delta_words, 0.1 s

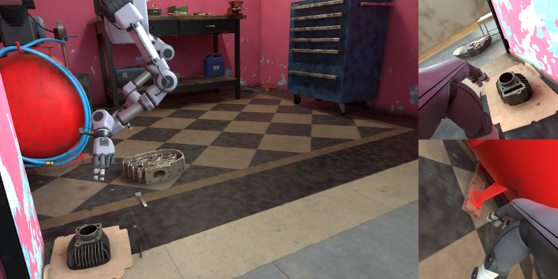R -558 507 1768, -11 93 35, -98 -5 -17, 96, tips 15 -12 123, 26 105 124, 5 106 125, -16 106 122, -40 102 103. L -443 480 1062, -12 97 -19, -39 13 91, 96, tips 15 12 123, 26 -106 124, 5 -106 125, -11 -40 66, -27 -38 59. Base. Camera 703, -1 32 95, 100 4 0

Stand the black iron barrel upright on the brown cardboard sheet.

done
